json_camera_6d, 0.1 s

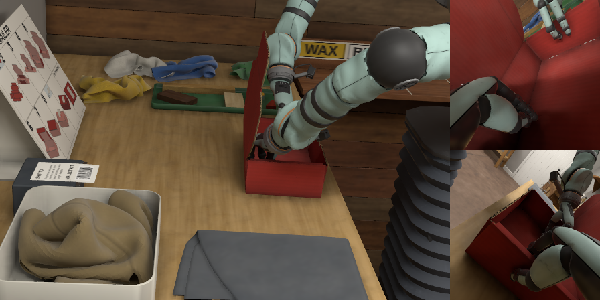R 134 -45 1620, -7 95 30, -3 30 -95, 3, tips 13 28 104, 18 44 106, 1 45 105. L 77 40 1468, -7 80 60, 59 51 -62, 0, tips 11 -42 102, 17 -38 104, 3 -39 103. Base. Camera 645, 7 -91 -40
{"right": {"position": [0.134, -0.045, 1.620], "rotation": [0.997, 0.077, -0.008, -0.030, 0.302, -0.953], "gripper": 0.003, "thumb": [0.013, 0.028, 0.104], "index": [0.018, 0.044, 0.106], "middle": [0.001, 0.045, 0.105]}, "left": {"position": [0.077, 0.040, 1.468], "rotation": [0.801, -0.315, 0.509, 0.594, 0.512, -0.620], "gripper": 0.000, "thumb": [0.011, -0.042, 0.102], "index": [0.017, -0.038, 0.104], "middle": [0.003, -0.039, 0.103]}, "base": [0.000, 0.000, 0.000]}

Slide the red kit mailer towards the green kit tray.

{"right": {"position": [0.126, -0.045, 1.620], "rotation": [0.997, 0.072, -0.001, -0.023, 0.301, -0.953], "gripper": 0.000, "thumb": [0.016, 0.057, 0.090], "index": [0.015, 0.023, 0.095], "middle": [0.004, 0.035, 0.100]}, "left": {"position": [0.073, 0.040, 1.466], "rotation": [0.789, -0.316, 0.526, 0.609, 0.507, -0.610], "gripper": 0.000, "thumb": [0.017, -0.063, 0.089], "index": [0.016, -0.022, 0.095], "middle": [0.004, -0.032, 0.100]}, "base": [0.000, 0.000, 0.000]}
